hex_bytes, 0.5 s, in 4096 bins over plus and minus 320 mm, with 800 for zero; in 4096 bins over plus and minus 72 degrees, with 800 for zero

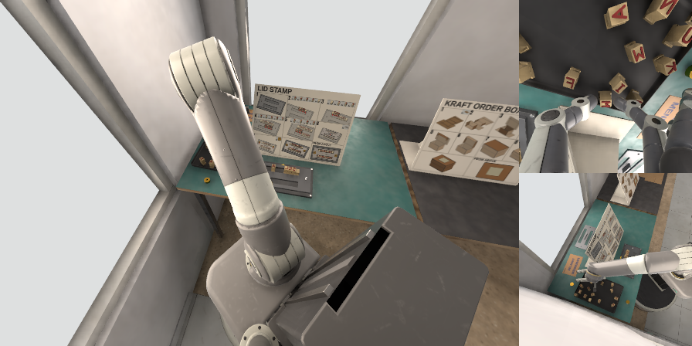R -91 637 699, 13 99 9, -11 -8 99, 28, tips 0 -27 176, 30 124 157, 0 25 178, -30 123 159. Base. Head -42 54. Camera 678, 0 81 59, 100 0 0

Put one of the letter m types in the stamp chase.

7FF8027F7800800800FC28008258008008008008007CF801800800800800800800800800
